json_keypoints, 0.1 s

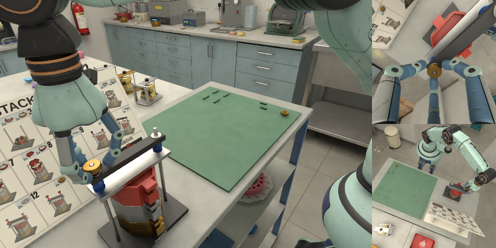R 363 491 228, 0 0 -100, -97 -23 0, 34, tips 0 -25 147, 21 13 147, -22 12 146. Base. Camera 49 588 476, 59 -61 -53, -74 -67 -5
{"arm": {"points": [363.2, 491.0, 347.9, 389.5, 497.4, 228.0, 337.2, 485.0, 227.9], "thumb": [0.0, -24.6, 146.8], "index": [21.3, 12.9, 146.7], "middle": [-22.0, 12.4, 146.2]}, "base": [0.0, 0.0, 0.000]}

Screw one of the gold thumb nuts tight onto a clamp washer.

{"arm": {"points": [363.3, 491.0, 347.9, 384.5, 508.0, 228.0, 342.2, 474.5, 227.9], "thumb": [0.0, -24.7, 146.8], "index": [21.3, 12.9, 146.6], "middle": [-22.1, 12.4, 146.2]}, "base": [-0.2, 0.0, 0.000]}
